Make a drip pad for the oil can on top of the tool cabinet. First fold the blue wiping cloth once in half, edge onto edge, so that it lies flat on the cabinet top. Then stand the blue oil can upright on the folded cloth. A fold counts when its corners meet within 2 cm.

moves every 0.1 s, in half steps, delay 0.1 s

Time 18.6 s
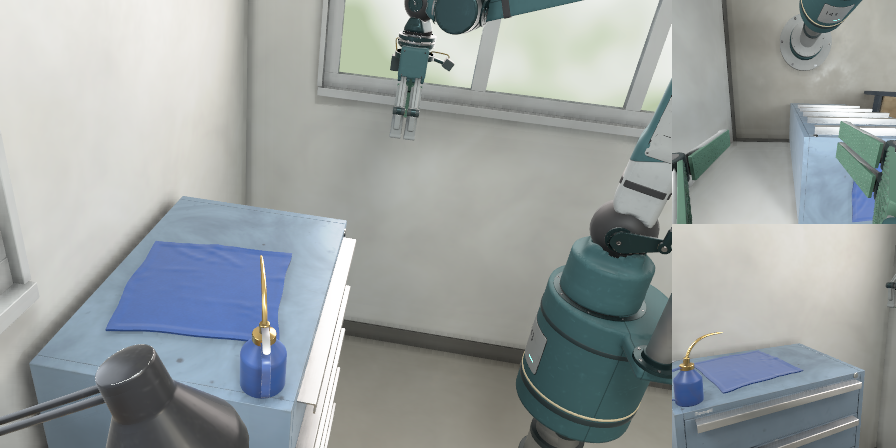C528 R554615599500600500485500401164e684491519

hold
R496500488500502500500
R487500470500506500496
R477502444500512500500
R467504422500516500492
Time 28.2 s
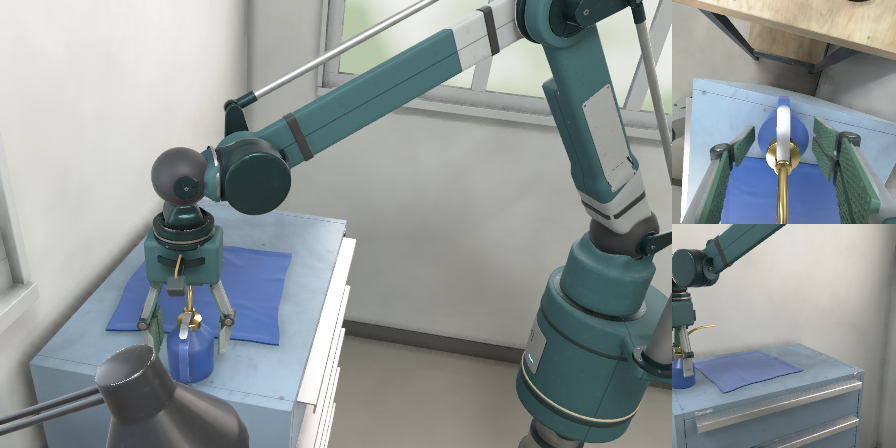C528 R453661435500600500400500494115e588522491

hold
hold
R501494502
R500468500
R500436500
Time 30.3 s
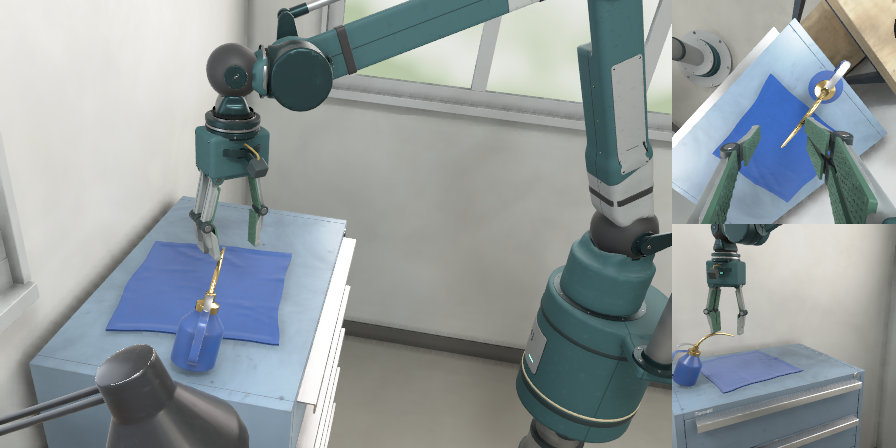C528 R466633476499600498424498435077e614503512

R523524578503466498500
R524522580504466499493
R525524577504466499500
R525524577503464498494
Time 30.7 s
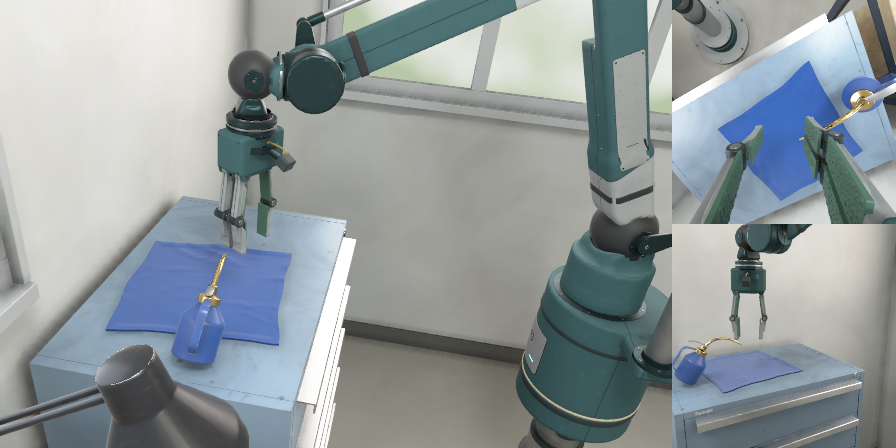C528 R471639493499600499445498417065e618501517

R523524578503464498500
R525522577502466499494
R525522577502466499500
R526522579504466499493
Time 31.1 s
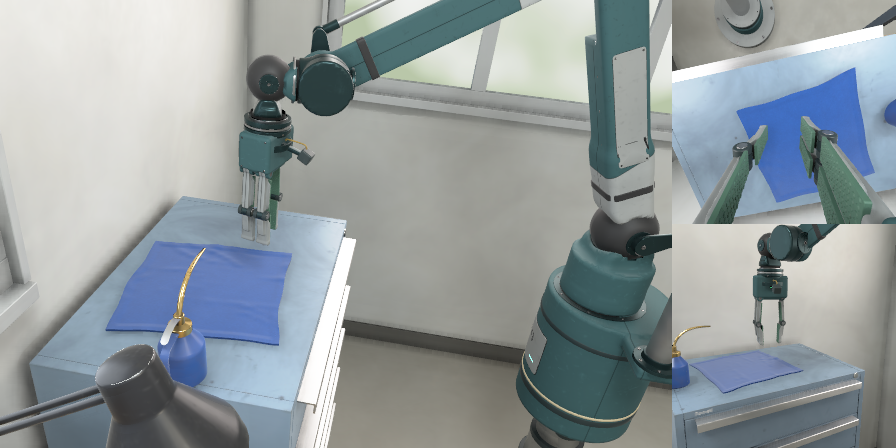C528 R477644510500600498470498405053e621500522

R523524576504466499500
R523522571504468499500
R515516555503476498500
R511510534502484499500
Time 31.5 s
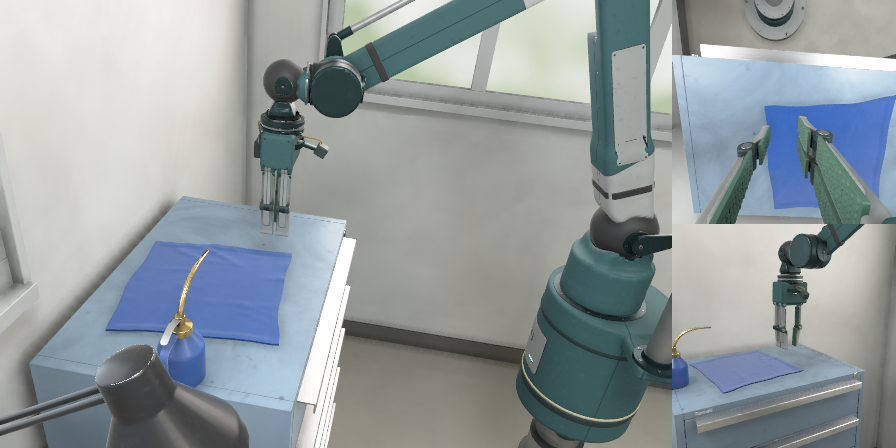C528 R482649527499600499495499400046e622499526

R504506518
R501500504504500499503
hold
R502500499502500499500
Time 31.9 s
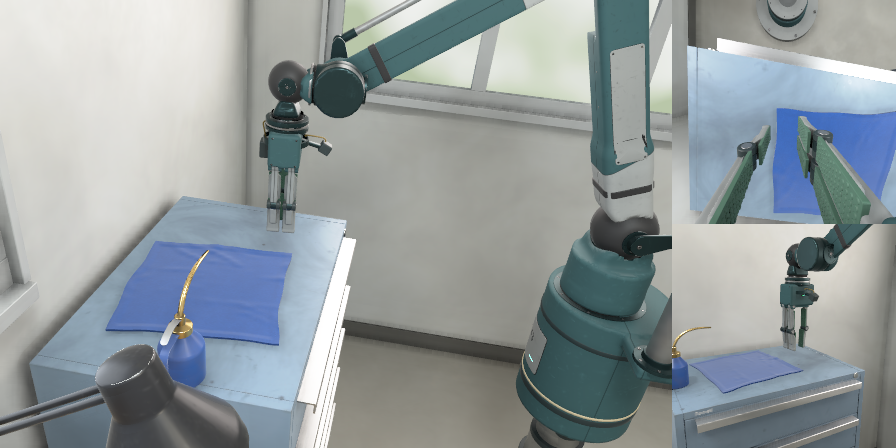C528 R483650530500600500500500400046e622499527

hold
R499500498500500500503
R499500498500500500495
R500500500
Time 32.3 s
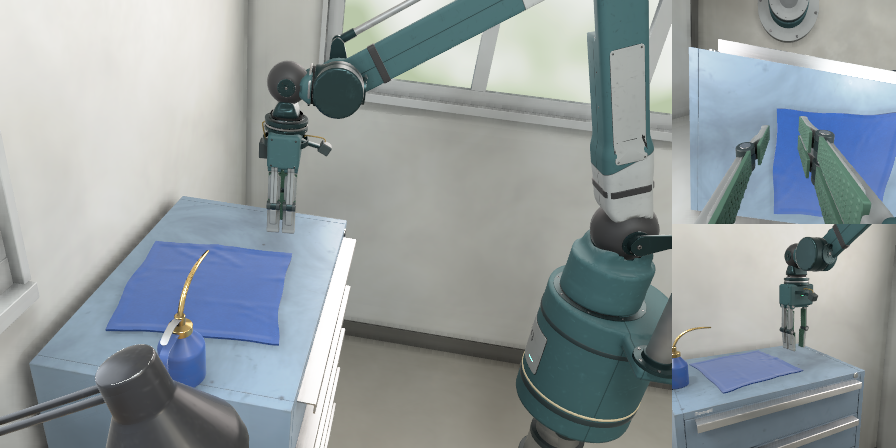C528 R483650530500600500500500400049e622499527

hold
hold
hold
R500532500
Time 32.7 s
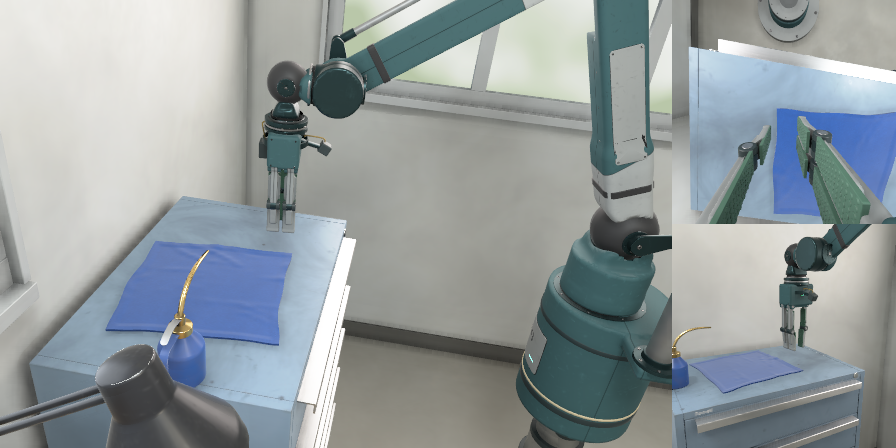C528 R483650530500600500500500400044e622499527

R500562500
R498570501
R503560500
R500550500
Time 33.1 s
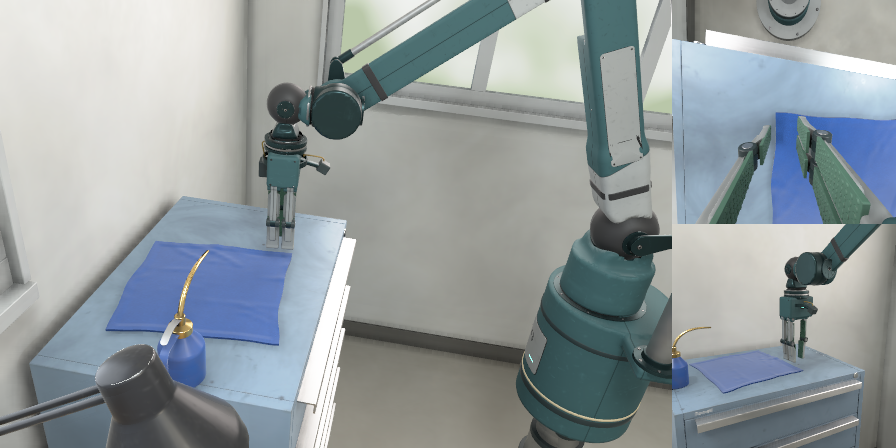C528 R483664530500600500500500400044e614502527

R500538500
R500530500
R500528500
R502518499
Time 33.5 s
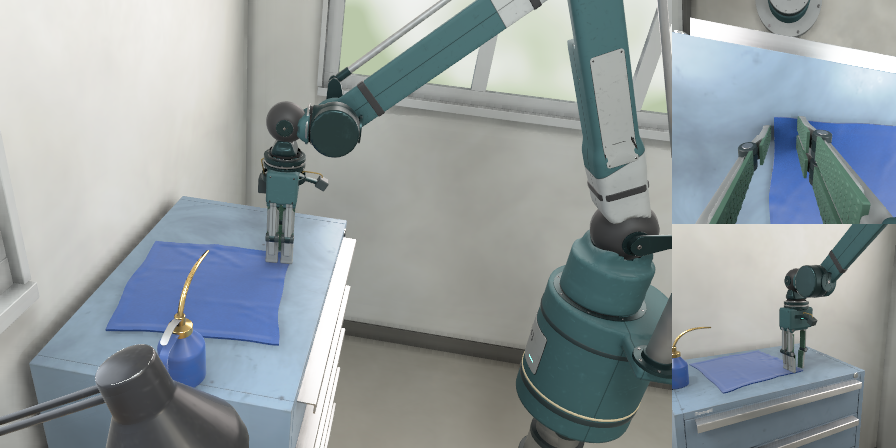C528 R483671530500600500500500400044e610504527

hold
hold
R501510502
R500510500503500500486
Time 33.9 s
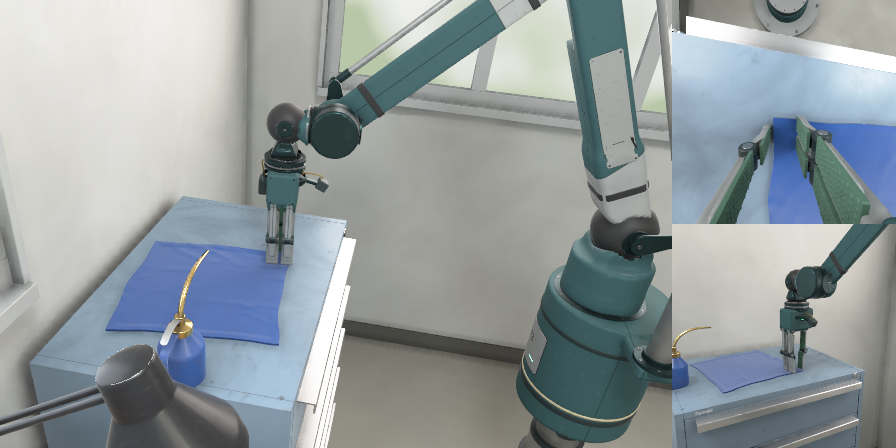C528 R483671530500600499500499400043e610504527

R501506494
R500504487502500499473
R501504484
R500504487503500500490
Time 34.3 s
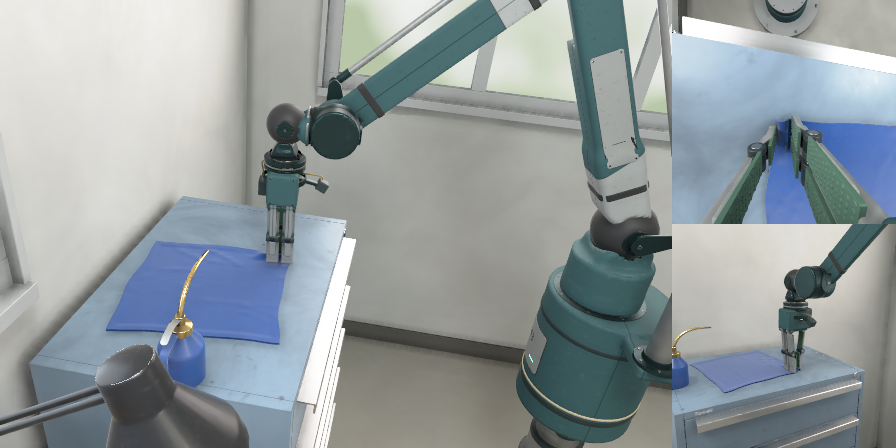C528 R483671528500600499500499400017e610504527

R500502487503500500492
R501502489
R501502494
R500502497
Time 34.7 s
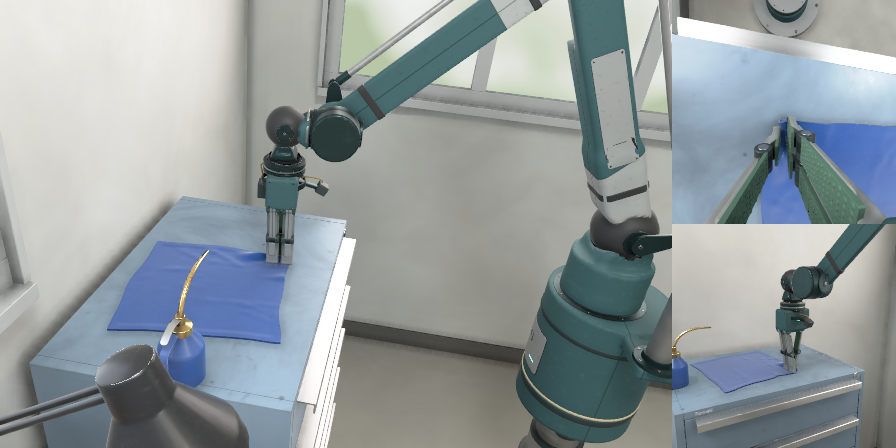C528 R483671525500600500500500400009e610504525

hold
R500502500500500500495
R500502500500500500495
hold
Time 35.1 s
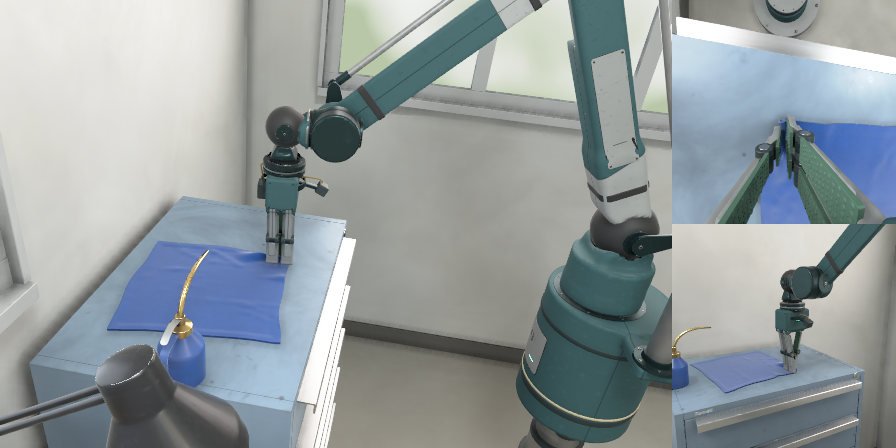C528 R483671525500600500500500400006e610504525

hold
R499486493
R500458480
R501432466
R502416458
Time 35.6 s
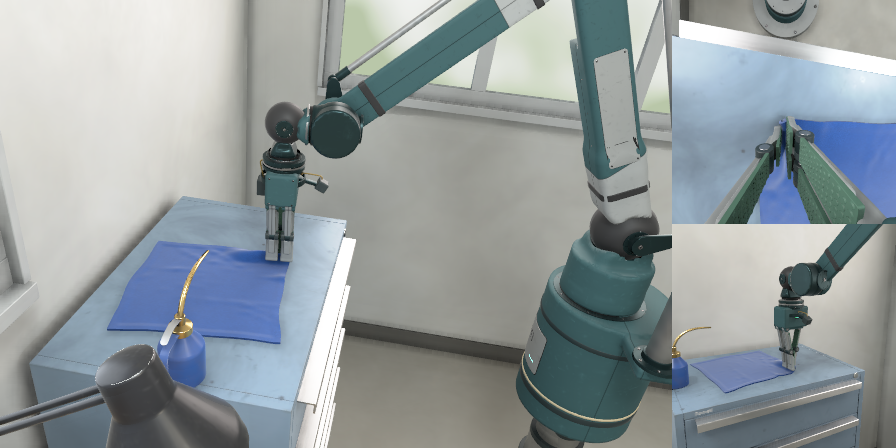C528 R483665522500600500500500400006e615502524

R501416446
R501424433
R500436422
R500448412
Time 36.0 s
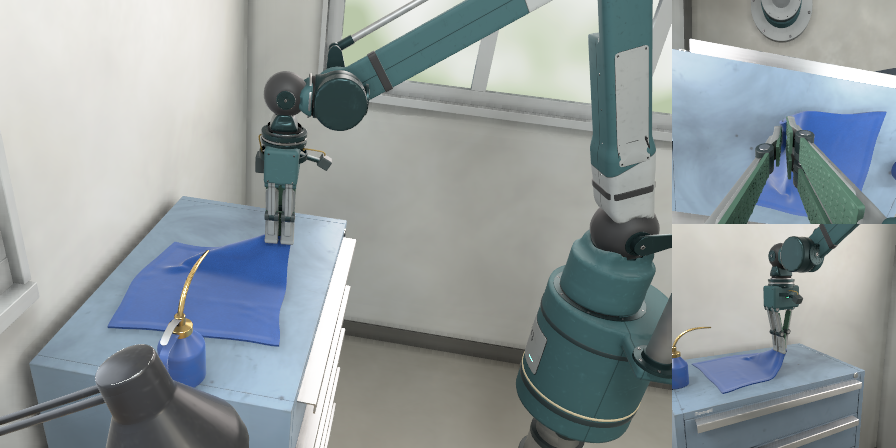C528 R483647509500600501500501400006e624499520

R501466403
R501488400
R500512399
R501534403
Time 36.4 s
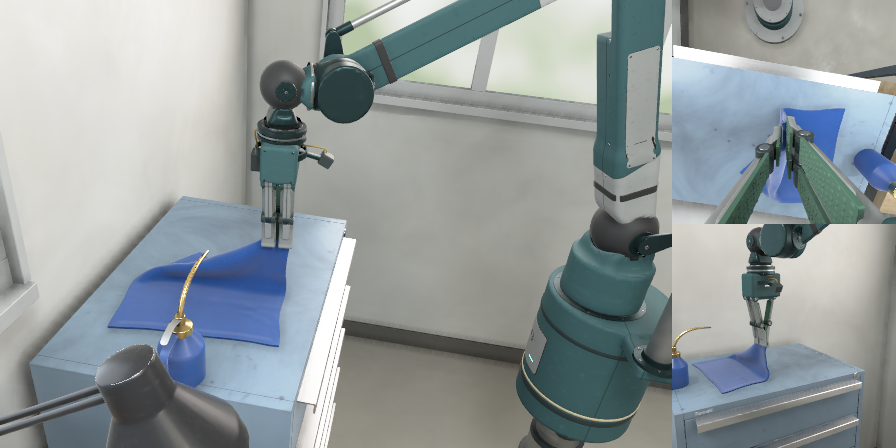C528 R483642488500600502500502400006e624499515

R501552410
R499564420
R500566434
R502556453
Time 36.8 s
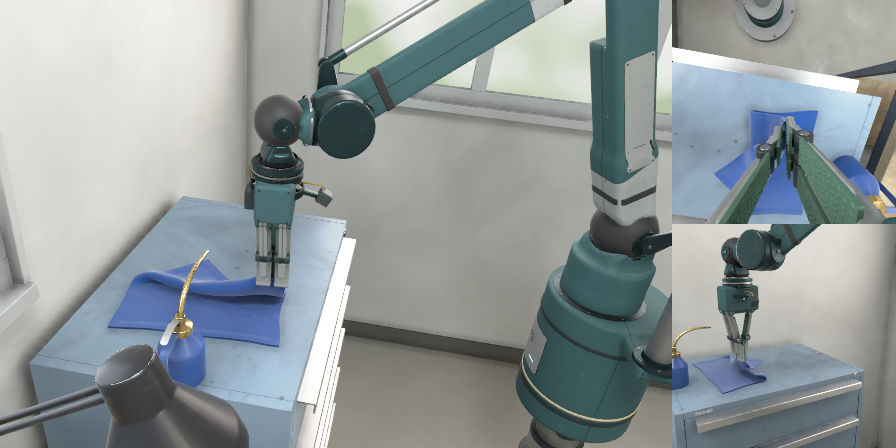C528 R484654469500600502500502400004e616503507

R499538473
R499516488
hold
R500500500
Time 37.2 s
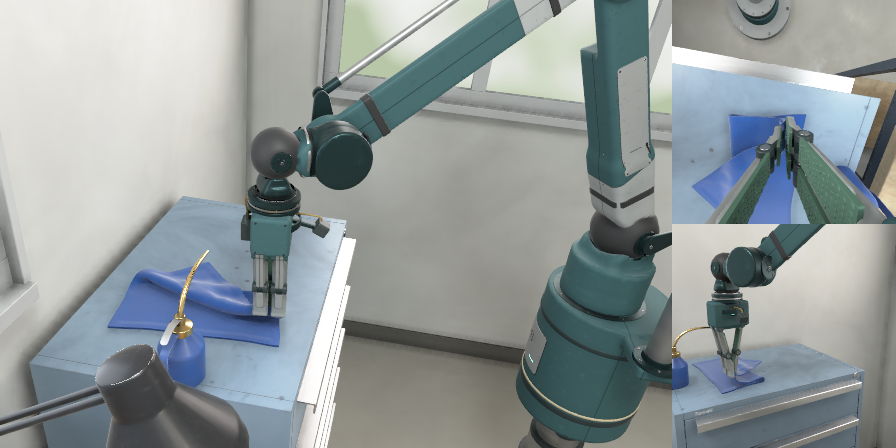C528 R484661463500600501500501400004e613505506

hold
hold
R502516493500504500500
R505532486500508500500
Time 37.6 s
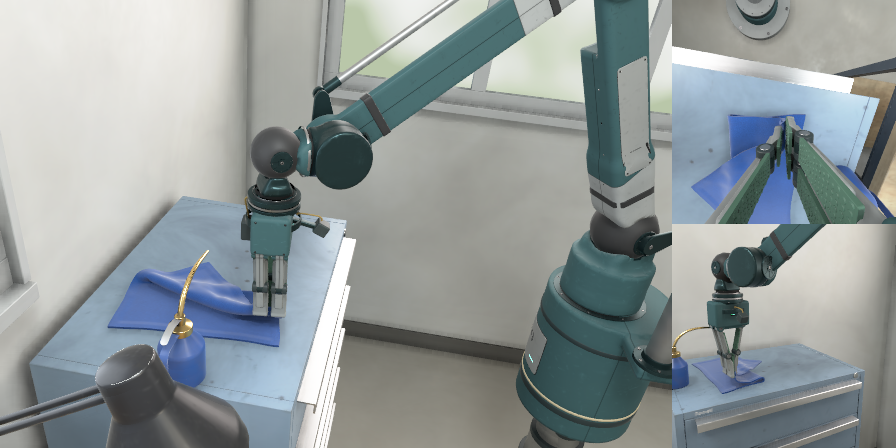C528 R484661463500600500499500400004e612505505

R505536484500508500500
R503528485499506498517
R501516492499504498500
hold
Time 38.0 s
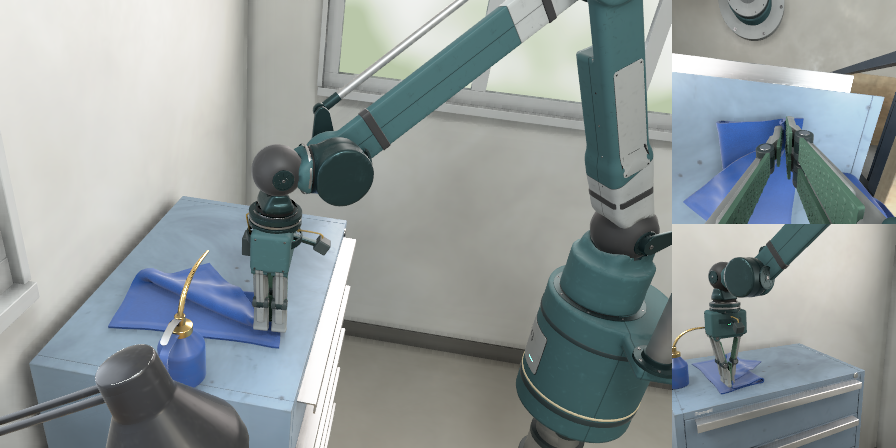C528 R485668460500600500494500400004e609507503

R501500502
hold
R500500500
R499496496500500500521
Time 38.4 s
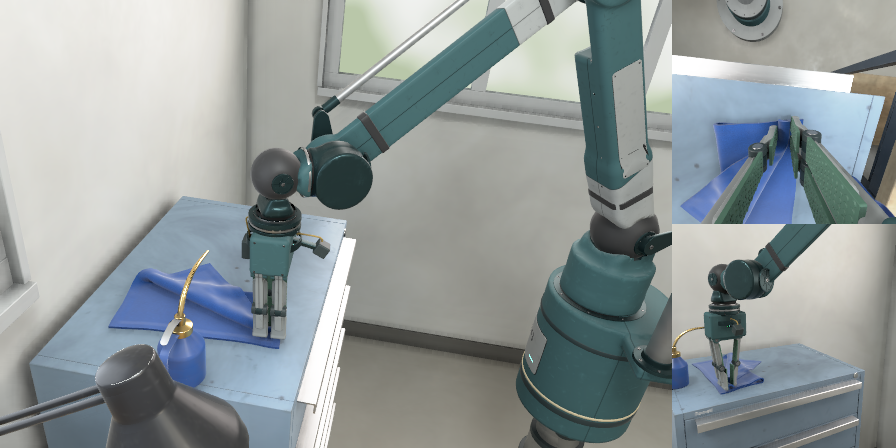C528 R485668460500600500494500400022e609507503

R498484484
R498466474500500500510
R496438478
R491418492500498500500
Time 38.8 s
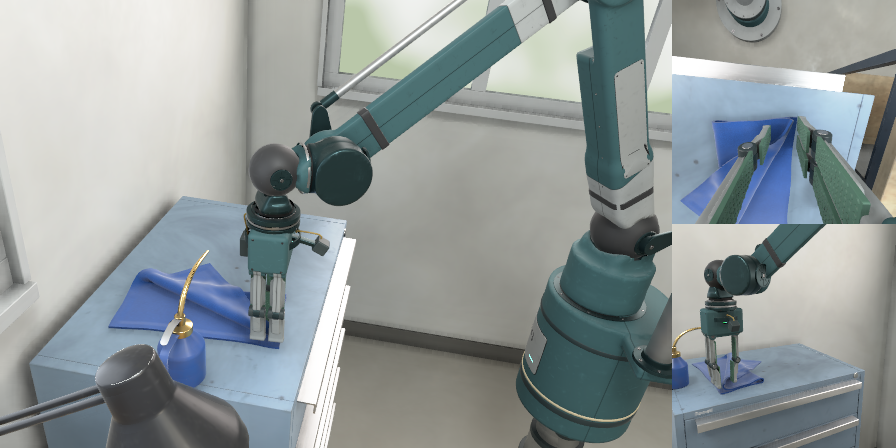C528 R484664457500600500493500400044e610506503

R474436525498488501500
R450466557498476501500
R441486577498472501500
R440496580500472500500
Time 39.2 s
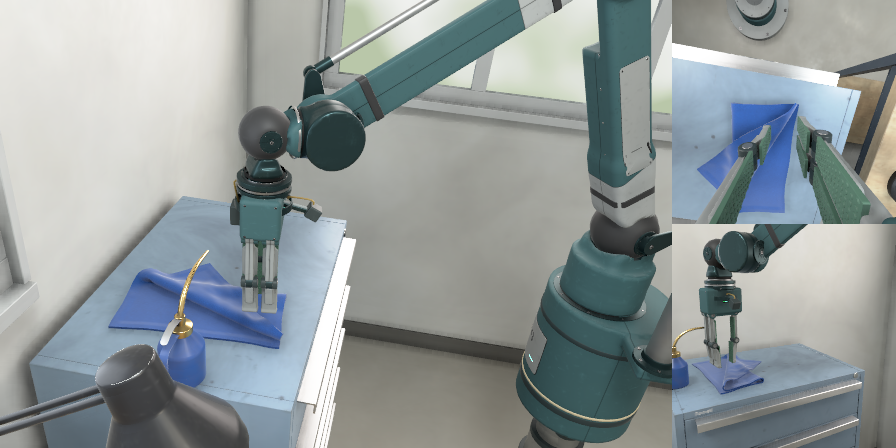C528 R476650464501600500506500400044e611505507

R438500584501472502500
R436500583501472502500
R438498584501472502500
R437500582502472503500
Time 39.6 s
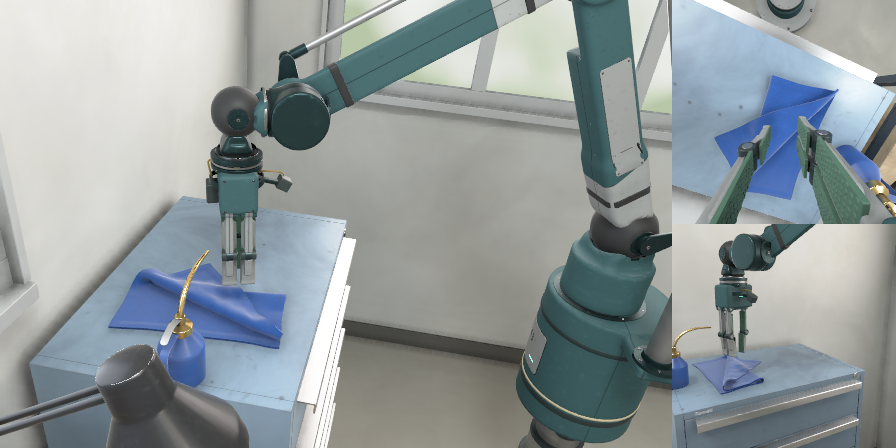C528 R465650480501600499525499403044e605508511

R439500581502472503500
R437500582502474503500
R439500581502474503500
R445498573502474503500
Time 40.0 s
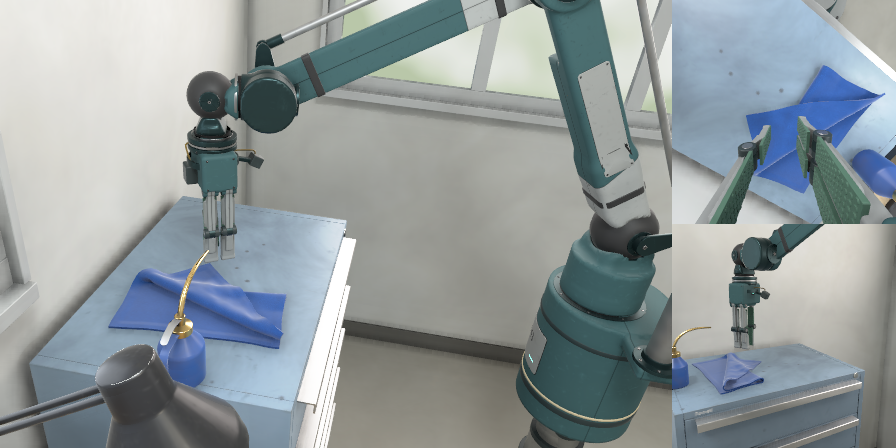C528 R450650498501600499545498411044e596513516

R459500555502482503500
R473502537502490503500
R488500517502494503500
hold
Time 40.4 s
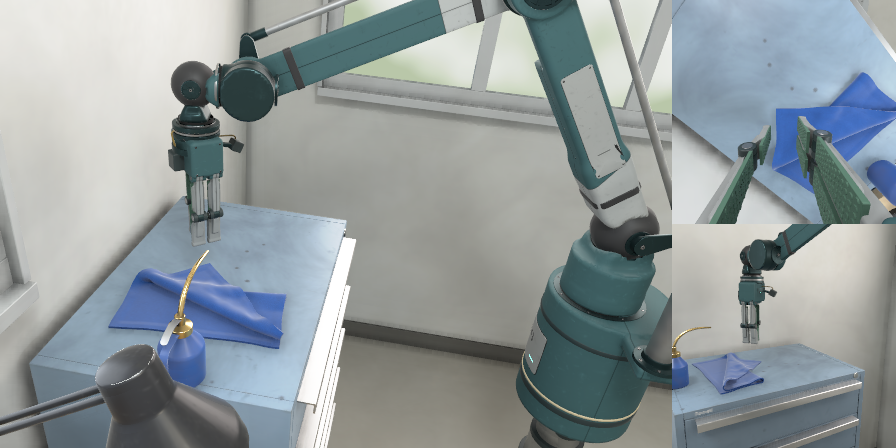C528 R441649511501600499558499419044e589517520

R500500500
hold
R500504500
R500528497
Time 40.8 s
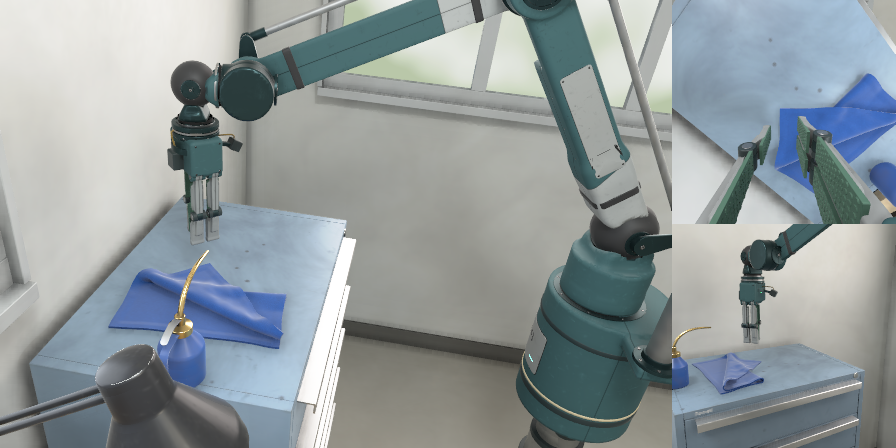C528 R441650511500600500558500419044e589516520

R502554496
R501568494500502500500
R502566496
R502554496
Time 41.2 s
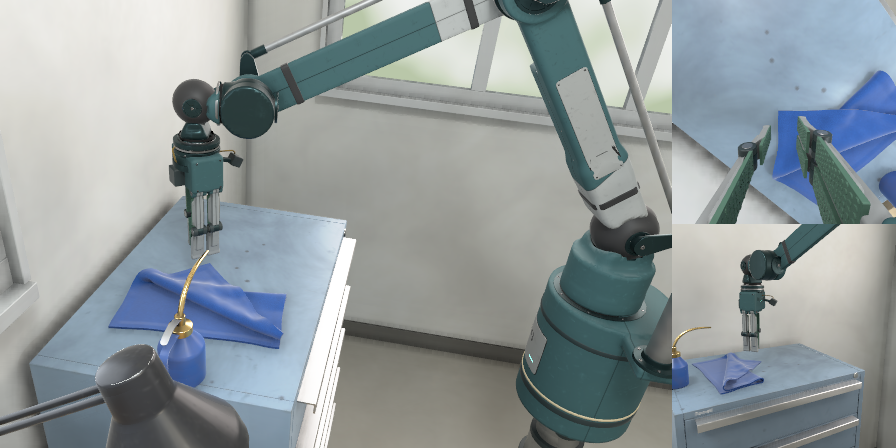C528 R441662510500600500558500418044e585520520

R502538499
R500528500
R502526499500500500486
R505516494
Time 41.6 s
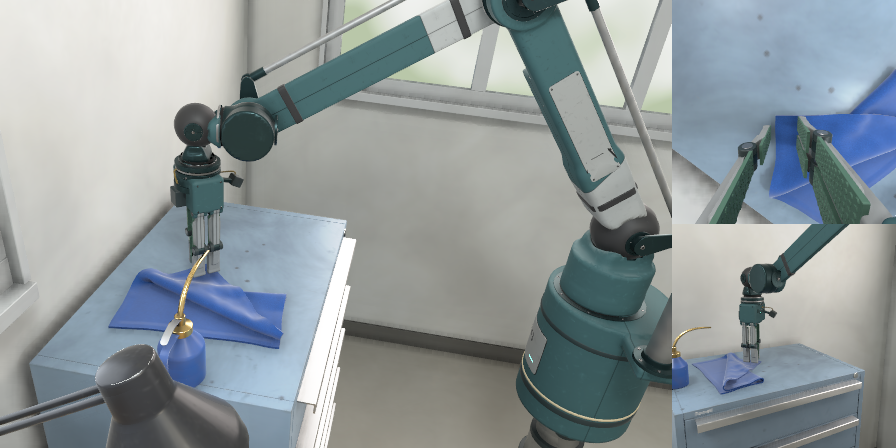C528 R441670510500600500558500418044e582522519

R507504489500500500473
R507506487
R509504485500500500465
R509504488
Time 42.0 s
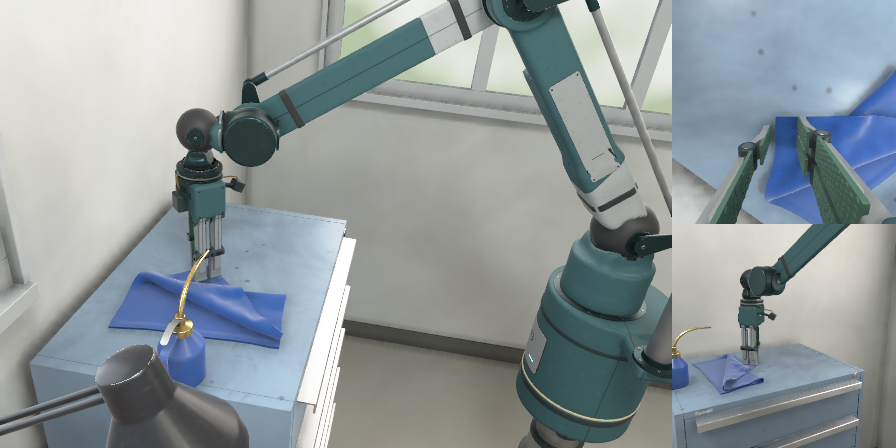C528 R442671508500600500558500418044e582522519

R508504491
R504504495
hold
R498502501502500499497
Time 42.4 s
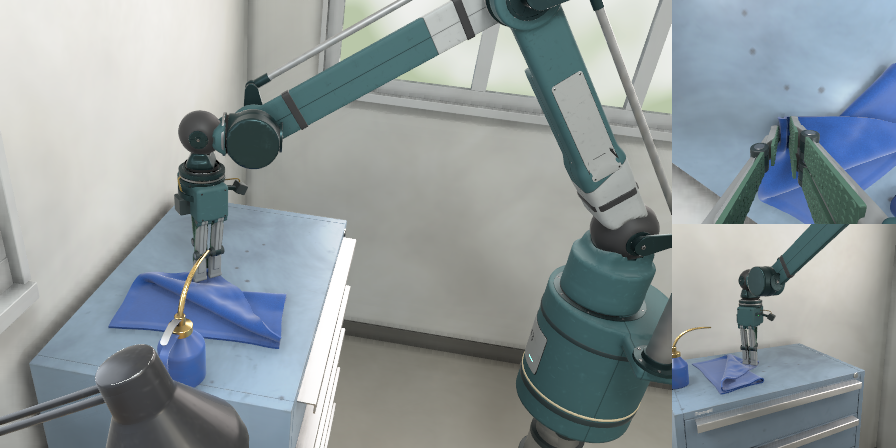C528 R444671506500600500558500418009e583521518

R501502502502500499495
R500502500500500500500
hold
R498502501
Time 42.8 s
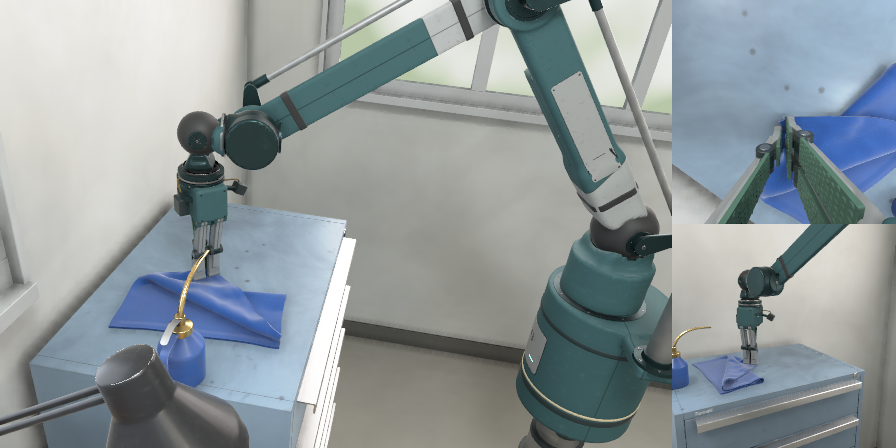C528 R444671506500600500558500418005e583521518

R498488497500508500500
R495464486500520500500
R493446478500530500500
R489438473501534502500
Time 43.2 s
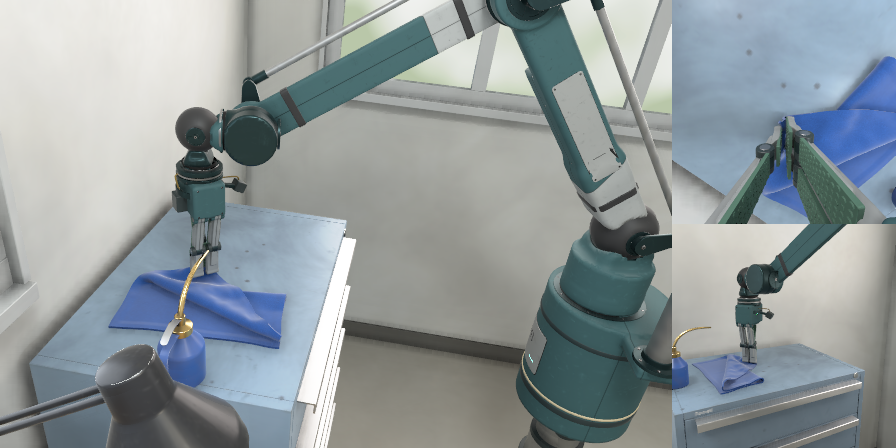C528 R443666504501600500549500413005e585520517

R488442471500534500490
R488450469498534501500
R488464471498534501500
R492472476500534503500
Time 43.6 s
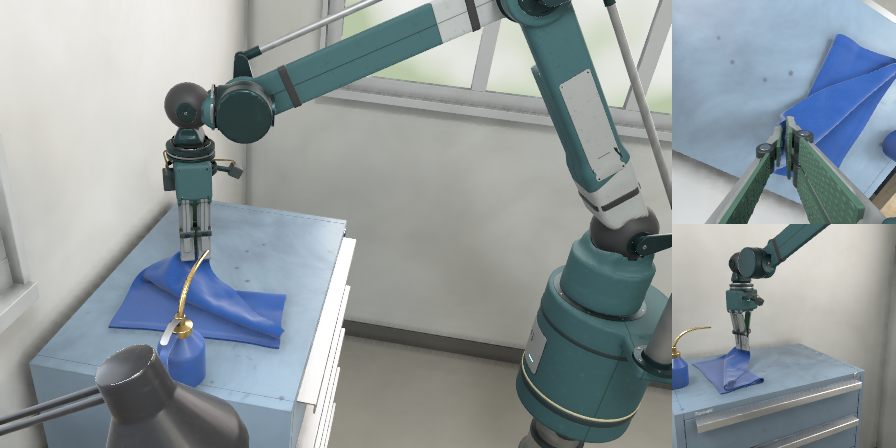C528 R441654497501600500523500403004e587519515

R493480478498534501500
R494482476498534501500
R492484476500534500500
R493482475500534500500
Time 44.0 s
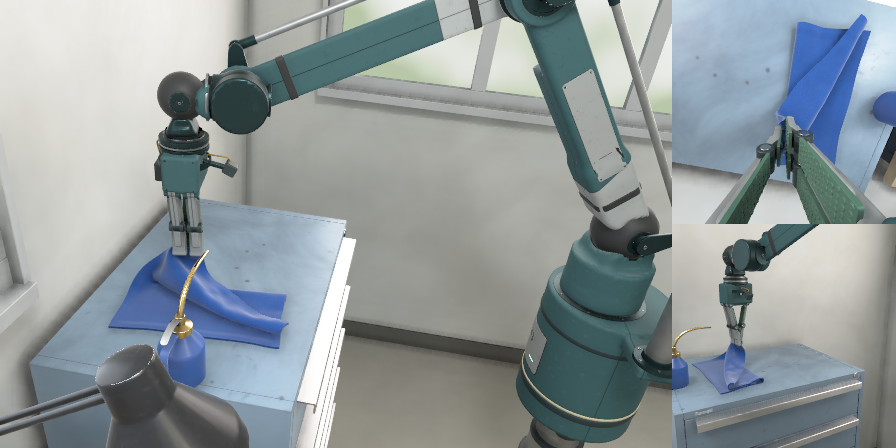C528 R439649492500600500497500400004e587519513

R492486476500534500500
R492486476498536501500
R490490475498536501500
R490492475498534501500
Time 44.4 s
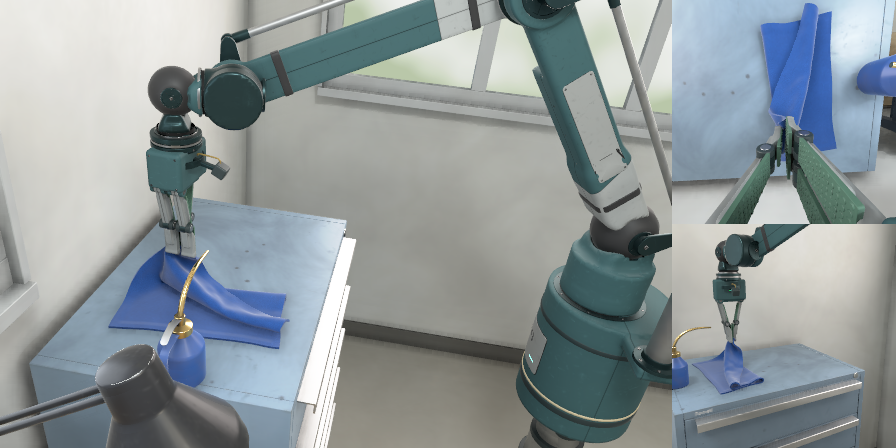C528 R437646487500600500473500404004e587519512

R489496476500534500500
R488498479500534500500
R487500480498534501500
R488500481498534501500
